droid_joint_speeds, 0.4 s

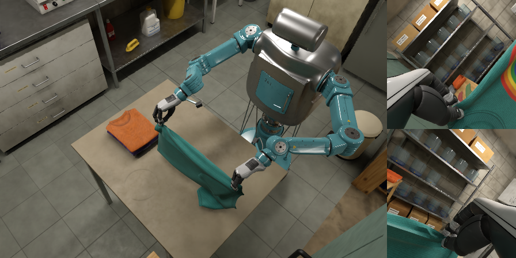R joints 77 21 -44 81 12 -79 56, 723 -196 302, 45 1 -89, 85 -32 42, 0, tips 13 36 124, 22 50 125, 3 49 126. L joints 106 42 -93 85 47 -47 51, 715 225 303, 45 1 -89, -88 15 -44, 0, tips 17 -34 125, 21 -49 125, 3 -46 125. Torso joints 286. Base. Camera 1191 452 1381, -42 -40 -82, -72 70 2

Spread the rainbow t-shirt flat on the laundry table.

[-0.30, 0.18, -0.02, 0.48, -0.06, -0.16, 0.16, 1.00, 0.000, 0.000, 0.000, 0.000, 0.000, 0.000, 0.000, 0.000, 0.000, -0.12, 0.23, -0.07, 0.50, -0.34, -0.11, 0.38, 1.00, 0.000, 0.000, 0.000, 0.000, 0.000, 0.000, 0.000, 0.000, 0.000, 0.000, 0.000, 0.000, 0.000]
